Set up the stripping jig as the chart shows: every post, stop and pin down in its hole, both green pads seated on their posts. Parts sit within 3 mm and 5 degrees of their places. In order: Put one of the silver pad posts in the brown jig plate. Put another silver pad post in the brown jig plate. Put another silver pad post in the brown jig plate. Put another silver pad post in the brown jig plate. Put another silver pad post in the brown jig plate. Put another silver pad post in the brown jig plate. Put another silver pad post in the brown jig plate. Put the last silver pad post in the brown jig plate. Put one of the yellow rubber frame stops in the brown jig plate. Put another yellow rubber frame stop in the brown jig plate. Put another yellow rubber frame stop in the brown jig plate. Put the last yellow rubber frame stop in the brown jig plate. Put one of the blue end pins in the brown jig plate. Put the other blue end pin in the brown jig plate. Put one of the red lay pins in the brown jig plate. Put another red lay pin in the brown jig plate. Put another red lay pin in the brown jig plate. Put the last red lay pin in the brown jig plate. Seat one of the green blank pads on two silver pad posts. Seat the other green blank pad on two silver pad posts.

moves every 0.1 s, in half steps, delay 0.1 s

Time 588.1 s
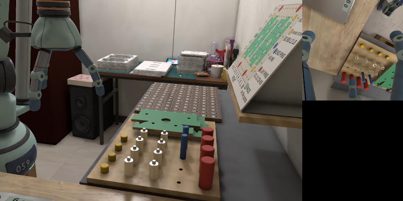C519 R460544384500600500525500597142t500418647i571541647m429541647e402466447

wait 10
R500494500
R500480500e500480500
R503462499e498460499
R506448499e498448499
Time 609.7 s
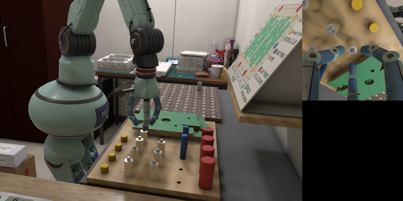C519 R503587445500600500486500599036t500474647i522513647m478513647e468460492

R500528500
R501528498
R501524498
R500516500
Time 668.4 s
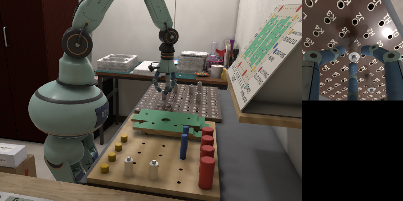C519 R524592557499600502487498599036t500474647i523513646m477513647e479457542

R494458436
R495470415
R493482399
R491488395
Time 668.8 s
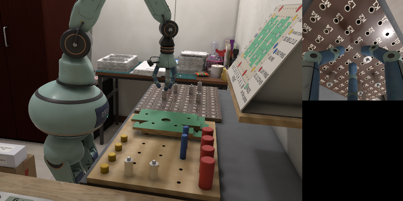C519 R523584542499600503487497599036t500474647i523513646m477513647e471453535

R490494397497500501500
R488496396
R491498395
R492500396
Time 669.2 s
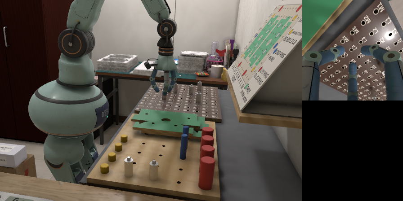C519 R520582519499600503487497599036t500474647i523513646m477513647e468451526

R492502396
R493504392
R493502392
R492502393496500499500
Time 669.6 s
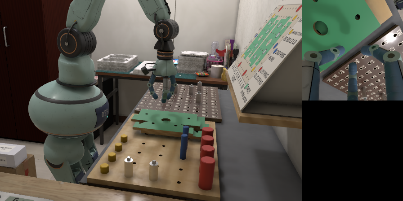C519 R518582496499600503487497599036t500474647i523513646m477513647e468452518

R492502396
R493502395
R495502393
R495502393
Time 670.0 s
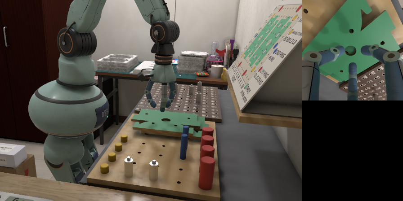C519 R516583473500600502487498599036t500474647i523513646m477513647e470455508

R493500392
R493502392
R491502391
R492502393
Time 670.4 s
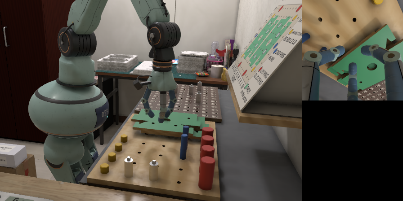C519 R515583449500600502487498599036t500474647i523513646m477513647e471460496

R495500393
R495498393
R493500395
R491504398497500498500
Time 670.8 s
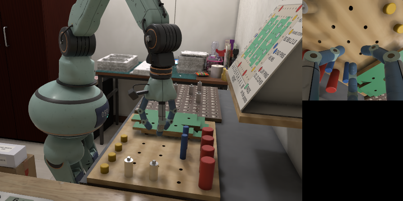C519 R513582425500600502487498599036t500474647i523513646m477513647e472468483

R491506405
R491506412
R494506426
R496508442
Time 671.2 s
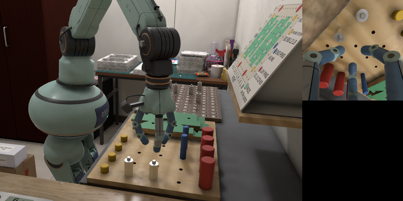C519 R511584405500600501487499599036t500474647i523513646m477513647e472478471

R497512462
R498514477
R501512491
hold
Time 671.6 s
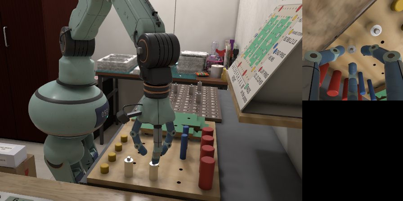C519 R510586398500600501487500599036t500474647i523513646m477513647e472484466

R500502500
hold
hold
R500510500
R502522501
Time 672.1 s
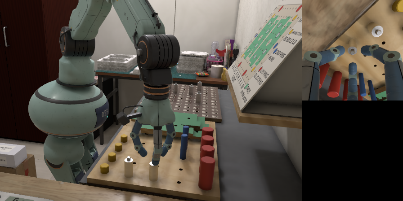C519 R511587397500600500487500599036t500474647i523513646m477513647e473485465

R503530499
R501530498
R500524500
R500518500
